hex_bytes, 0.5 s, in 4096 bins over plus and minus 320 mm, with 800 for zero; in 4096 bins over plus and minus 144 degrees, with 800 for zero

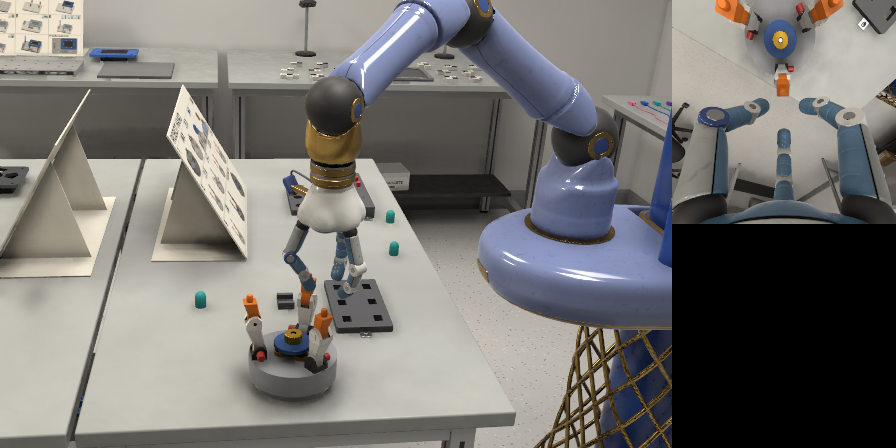R 14 501 981, 2 100 3, 98 -3 19, 40, tips 0 -28 146, 24 14 147, -25 14 146. Base. Camera 1526, 2 39 92, 100 -4 0

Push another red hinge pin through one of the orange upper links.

8047FC7F4800800800B72800800800800800800800800800800800800
